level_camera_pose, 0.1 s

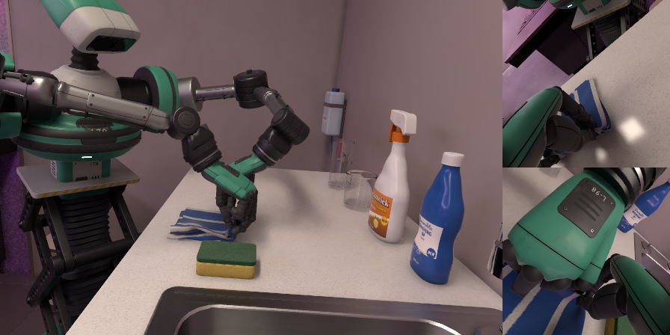R -14 275 615, -1 100 1, 100 1 -5, 0, tips 16 40 125, 24 50 126, 6 50 125, -10 43 56, -22 42 51. L -18 275 709, 0 100 0, 100 0 -5, 0, tips 14 -38 125, 24 -50 125, 6 -50 125, -10 -43 56, -22 -42 51. Camera 304, 2 24 97, 100 -7 0
R497569404499600501600501495000t500500500i500500500m500500500r500500500l500500500 L495569427500600500600500495000t500500500i500500500m500500500r500500500l500500500

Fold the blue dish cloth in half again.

R497569404499600500600501495005t499487501i503524503m501525502r500499504l501498505 Lt502498497i500490500m500489499r500501504l501502503
